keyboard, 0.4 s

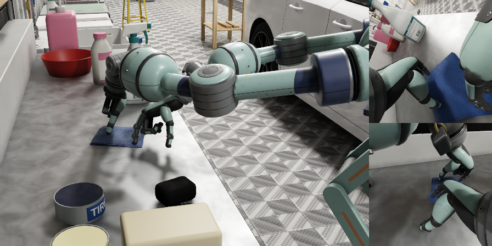R -90 500 1117, -13 83 -54, -95 5 31, 55, tips 15 0 124, 15 95 125, 7 44 74, -10 40 66. L -213 495 1212, -31 94 -16, 5 -16 -99, 53, tips 16 0 124, 15 -93 126, 6 -44 74, -10 -40 66. Camera 1419, 0 37 93, 100 1 0

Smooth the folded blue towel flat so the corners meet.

R> d7 r19 w1 x3 index 0 -1 0 L> r6 index 1 -1 0
